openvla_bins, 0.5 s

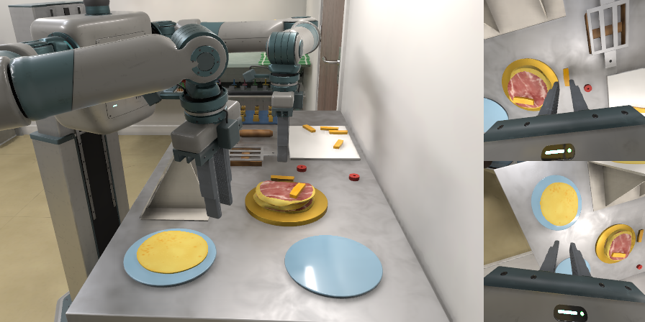R -38 73 692, 9 85 52, 45 -50 74, 28. L 103 -17 1019, 3 91 40, 16 -40 90, 26. Camera 478, -2 -91 -41

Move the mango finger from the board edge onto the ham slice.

128 128 128 128 128 128 55 129 159 145 128 130 129 72
